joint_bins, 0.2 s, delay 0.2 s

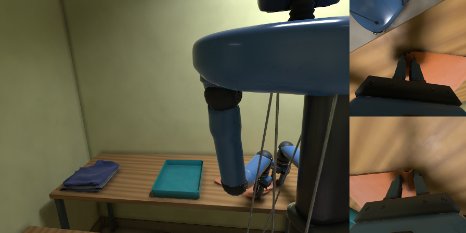R joints 9 0 91 9 -84 -134, 466 -245 17, 15 13 -98, -81 -55 -19, 33. L joints -50 7 86 -8 -90 -6, 364 -74 27, 13 6 -99, 81 56 14, 15. Torso joints 744. Base. Camera -578 458 746, 96 -12 -25, -14 -99 -7

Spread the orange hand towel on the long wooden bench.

128 127 129 128 129 128 63 128 128 128 128 128 128 21 128 128 128 128
